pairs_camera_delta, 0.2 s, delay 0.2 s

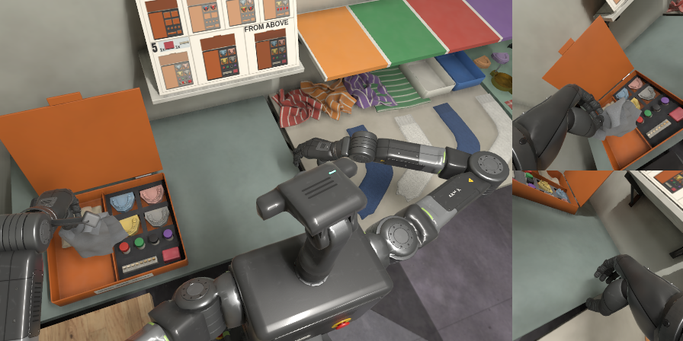R 161 -12 1160, -17 46 87, -88 -47 8, 45, tips 15 17 125, 21 77 125, 4 77 125, -13 78 122, -28 79 109. L -409 112 818, -8 51 86, 22 85 -48, 0, tips 15 -42 121, 20 -57 124, 3 -54 124, -12 -52 122, -28 -54 109. Base. Camera 1901, 7 -51 -86

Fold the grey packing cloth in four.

R: position x=+2 y=+1 z=+3 rotation rx=+0.0 ry=+0.3 rz=+0.4 grip=-1 thumb thumb_x=+0 thumb_y=+0 thumb_z=+0 index index_x=+0 index_y=+0 index_z=+0 middle middle_x=+0 middle_y=+0 middle_z=+0 ring ring_x=+0 ring_y=+0 ring_z=+0 little little_x=+0 little_y=+0 little_z=+0 | L: position x=+48 y=-33 z=+22 rotation rx=+0.4 ry=+4.8 rz=+7.5 thumb thumb_x=+2 thumb_y=-10 thumb_z=-4 index index_x=+0 index_y=+7 index_z=-2 middle middle_x=+0 middle_y=+3 middle_z=-1 little little_x=+0 little_y=+0 little_z=+0 | base forward=+0 left=+0 turn_left=+0.0
